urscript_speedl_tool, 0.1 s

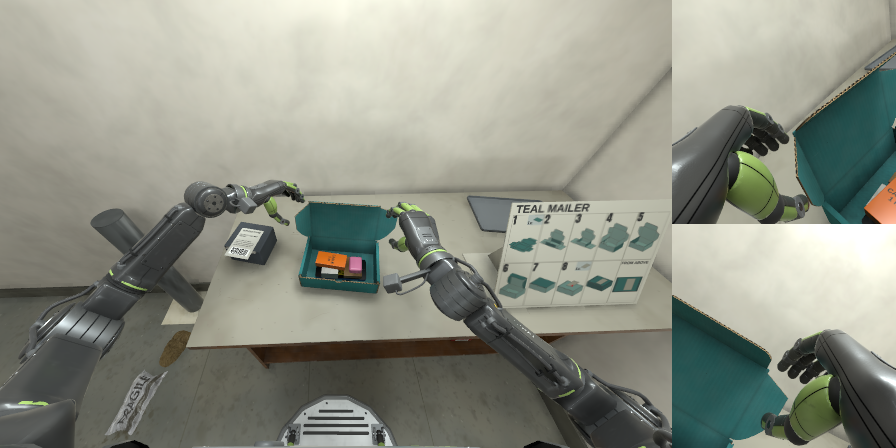R 139 408 379, -20 71 68, -3 -69 72, 49, tips 15 15 125, 21 79 125, 4 79 125, -13 79 121, -28 81 110. L -120 429 468, 46 88 15, -44 37 -82, 61, tips 15 -9 124, 21 -85 126, 4 -85 126, -12 -85 121, -27 -87 110. Base. Head 0 46. Camera 1448, 0 72 70, 100 0 0

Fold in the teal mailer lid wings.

speedl(in_tool([-0.077, -0.003, 0.037, 0.51, 0.34, -0.29]), a=5) # right
rq_move(124) # right
set_thumb([0.000, 0.000, 0.000]) # right
set_index([0.000, 0.000, 0.000]) # right
set_middle([0.000, 0.000, 0.000]) # right
set_ring([0.000, 0.000, 0.000]) # right
set_little([0.000, 0.000, 0.000]) # right
speedl(in_tool([0.033, -0.001, -0.028, 0.28, -0.22, -0.12]), a=5) # left
rq_move(92) # left
set_thumb([0.000, 0.000, 0.000]) # left
set_index([0.000, 0.000, 0.000]) # left
set_middle([0.000, 0.000, 0.000]) # left
set_ring([0.000, 0.000, 0.000]) # left
set_little([0.000, 0.000, 0.000]) # left
set_base([0.000, 0.000, 0.00])
set_head([0.00, 0.00])
